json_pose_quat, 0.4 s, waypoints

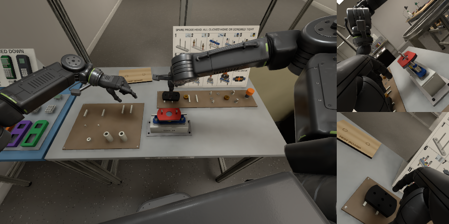R 534 -119 126, 3 14 -99, 97 -23 -1, 44, tips 13 1 104, 13 78 105, 5 36 62, -8 34 55, -18 33 51. L 518 61 133, -15 -40 -90, 32 84 -43, 46, tips 12 1 103, 13 -79 103, 5 -36 62, -8 -33 55, -18 -32 50. Base. Head -13 53. Camera 126 -17 534, 58 -14 -80, -23 -97 0
{"right": {"position": [0.534, -0.119, 0.126], "rotation": [0.047, -0.782, -0.619, -0.054], "gripper": 0.044, "thumb": [0.013, 0.001, 0.104], "index": [0.013, 0.078, 0.105], "middle": [0.005, 0.036, 0.062], "ring": [-0.008, 0.034, 0.055], "little": [-0.018, 0.033, 0.051]}, "left": {"position": [0.518, 0.061, 0.133], "rotation": [0.040, -0.176, -0.960, 0.216], "gripper": 0.046, "thumb": [0.012, 0.001, 0.103], "index": [0.013, -0.079, 0.103], "middle": [0.005, -0.036, 0.062], "ring": [-0.008, -0.033, 0.055], "little": [-0.018, -0.032, 0.050]}, "base": [0.000, 0.000, 0.000], "head": [-0.228, 0.931]}

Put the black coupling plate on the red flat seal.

{"right": {"position": [0.594, -0.138, 0.065], "rotation": [0.007, -0.802, -0.597, -0.009], "thumb": [0.013, 0.000, 0.104], "little": [-0.018, 0.033, 0.050]}, "left": {"thumb": [0.012, 0.001, 0.102], "ring": [-0.008, -0.033, 0.054]}, "head": [-0.227, 0.930]}
